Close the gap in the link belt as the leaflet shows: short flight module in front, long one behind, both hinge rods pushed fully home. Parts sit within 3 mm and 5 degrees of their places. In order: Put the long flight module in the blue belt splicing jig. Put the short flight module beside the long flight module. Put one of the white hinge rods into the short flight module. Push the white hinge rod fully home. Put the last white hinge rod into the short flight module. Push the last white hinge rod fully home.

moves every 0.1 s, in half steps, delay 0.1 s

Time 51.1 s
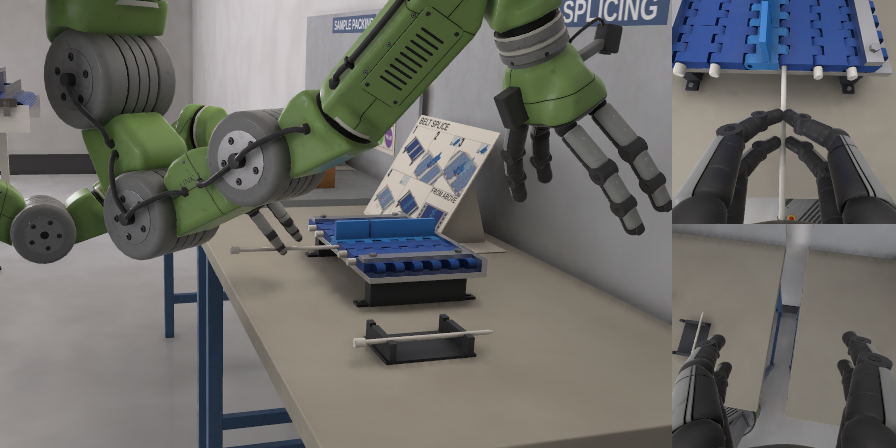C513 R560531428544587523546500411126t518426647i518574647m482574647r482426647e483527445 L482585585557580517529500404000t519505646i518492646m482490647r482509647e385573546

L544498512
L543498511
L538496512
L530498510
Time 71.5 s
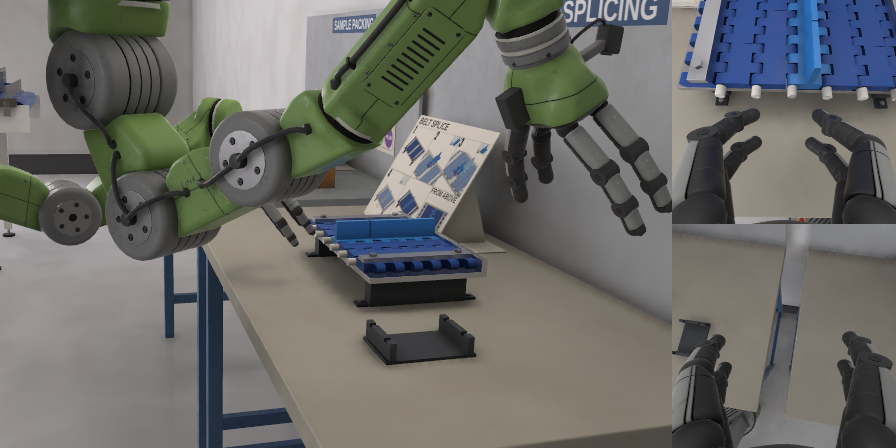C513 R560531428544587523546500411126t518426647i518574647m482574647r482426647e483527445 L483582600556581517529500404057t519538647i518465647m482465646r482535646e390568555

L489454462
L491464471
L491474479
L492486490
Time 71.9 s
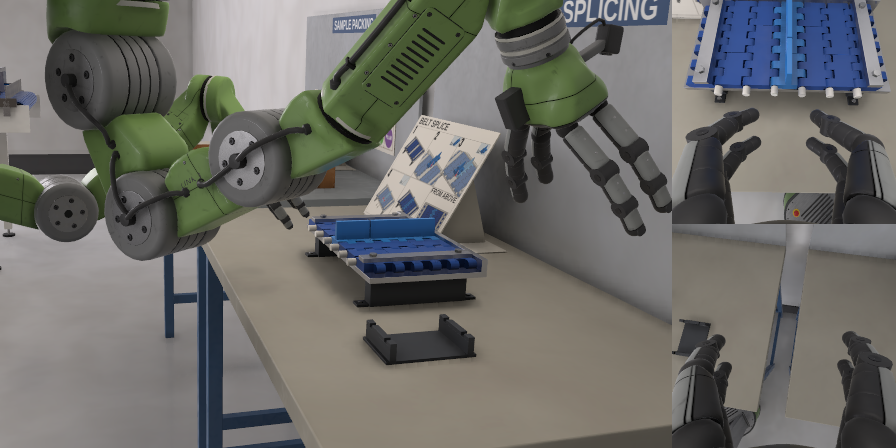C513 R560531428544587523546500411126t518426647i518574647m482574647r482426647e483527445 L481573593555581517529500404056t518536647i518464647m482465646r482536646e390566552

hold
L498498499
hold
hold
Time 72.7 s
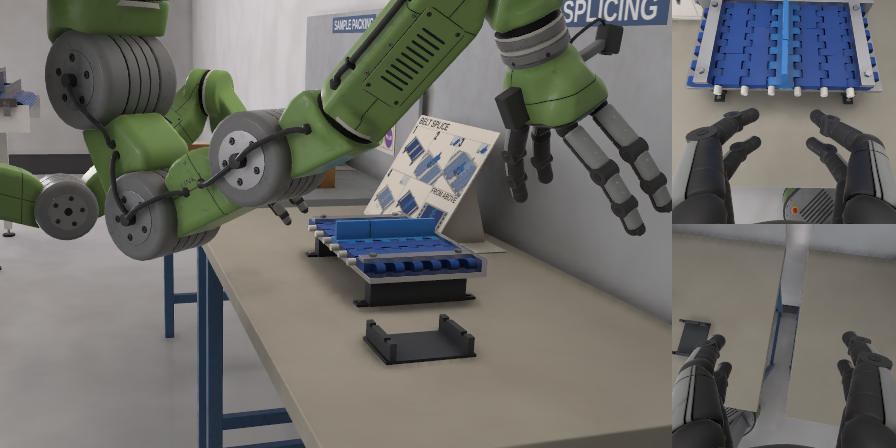C513 R560531428544587523546500411126t518426647i518574647m482574647r482426647e483527445 L480571591555582517529500404056t518536647i518464647m482465646r482536646e391565552

hold
hold
hold
hold
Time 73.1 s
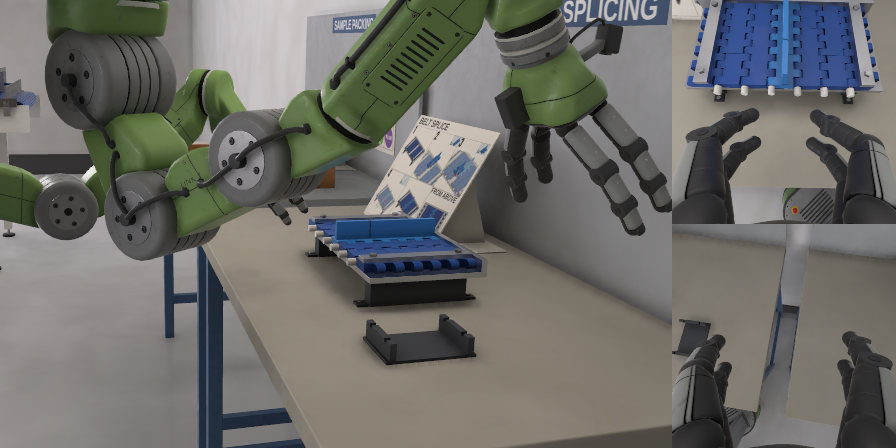C513 R560531428544587523546500411126t518426647i518574647m482574647r482426647e483527445 L480571591555582517529500404056t518536647i518464647m482465646r482536646e391565552

done
